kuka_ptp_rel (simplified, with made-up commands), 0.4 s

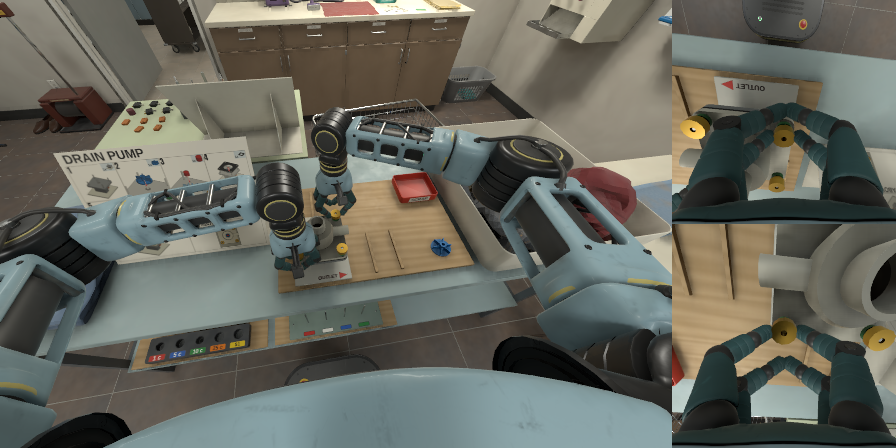R joints 84 23 -89 84 84 -88 -35, 505 -64 119, 0 0 -100, -10 99 0, 20, tips 19 -18 130, 19 18 131, -19 6 126, -19 -5 125. L joints 76 28 -84 116 78 -95 3, 363 37 120, 0 0 -100, -10 100 0, 0, tips 19 7 126, 19 -3 125, -19 -18 130, -19 18 130. Torso joints 713. Base. Head -9 54. Camera 126 -11 583, 57 -9 -82, -15 -99 0

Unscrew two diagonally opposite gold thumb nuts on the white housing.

R: PTP_REL {A1 0.01, A2 0.68, A3 0.20, A4 1.16, A5 -0.49, A6 -0.09, A7 6.87}
R: GRIP(31.5)
R: SET_thumb({thumb_x 0.2, thumb_y -21.0, thumb_z 5.7})
R: SET_index({index_x 0.0, index_y 27.7, index_z 10.2})
R: SET_middle({middle_x 0.0, middle_y 20.2, middle_z 8.5})
R: SET_ring({ring_x 0.0, ring_y -20.1, ring_z 8.5})
L: PTP_REL {A1 0.33, A2 0.55, A3 -0.28, A4 0.49, A5 0.00, A6 0.26, A7 -5.78}
L: GRIP(33.6)
L: SET_thumb({thumb_x 0.0, thumb_y 27.1, thumb_z 10.0})
L: SET_index({index_x 0.0, index_y -34.5, index_z 14.7})
L: SET_middle({middle_x 0.0, middle_y -38.8, middle_z 18.1})
L: SET_ring({ring_x 0.0, ring_y 38.7, ring_z 18.1})
